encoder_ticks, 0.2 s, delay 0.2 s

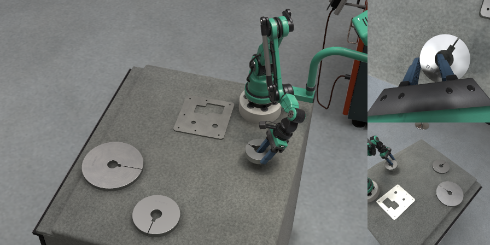R joints -34 20 153 -30 93 -84, 254 66 58, 23 -44 -87, -89 -46 0, 33. Camera 1507 262 1468, -66 -24 -71, -31 95 -3
1657,2275,3793,1708,3111,1090,33

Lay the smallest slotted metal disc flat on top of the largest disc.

1750,2236,3778,1705,3061,1004,0
